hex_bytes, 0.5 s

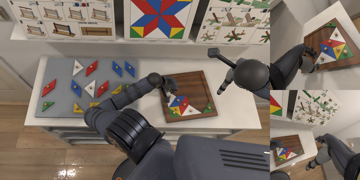R 338 592 312, 0 100 0, 65 0 76, 96, tips 15 -12 123, 21 106 124, 4 106 125, -13 107 122, -28 104 102. L 212 990 440, 0 100 0, -92 0 -40, 22, tips 15 -28 125, 23 -65 125, 6 -65 125, -10 -40 66, -22 -39 59. Base. Camera 1057, 2 91 41, 100 -3 0

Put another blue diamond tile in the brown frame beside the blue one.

8008008008008008000008008008008008008008008008008008008008008008004D899D7947F87F23A8C3C800800800800800800800800800800800800800800800800800800
